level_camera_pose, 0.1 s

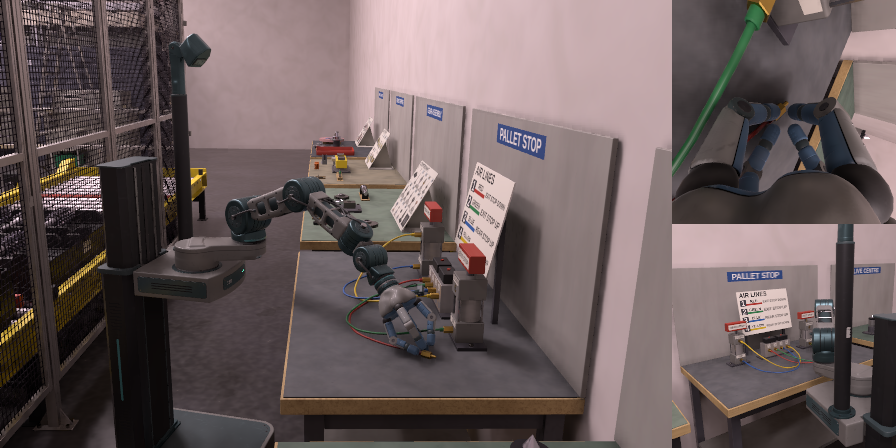R 220 637 1349, 47 65 -59, -27 -53 -80, 22, tips 0 -20 158, 20 0 158, 0 21 157, -21 0 157. Base. Camera 670, 0 24 97, 100 -1 0
R555659587547565441473447420022t500500500i500500500m500500500r500500500 B500500500

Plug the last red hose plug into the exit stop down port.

R555660587547565441473447420015t500505500i495500500m500496500r505500500
